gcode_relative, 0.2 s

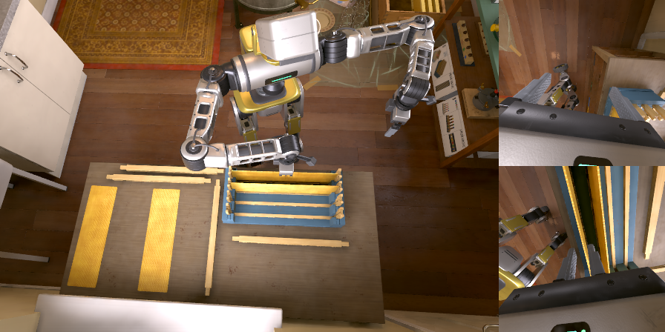R 373 -66 200, 0 0 -100, 94 -34 0, 22. L 328 360 251, 0 0 -100, 87 -50 0, 110. Base. Camera 701 -254 1293, -33 6 -94, 29 96 -5

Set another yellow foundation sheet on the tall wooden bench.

T1 G91 G1 X0.6 Y0.9 Z-17.7
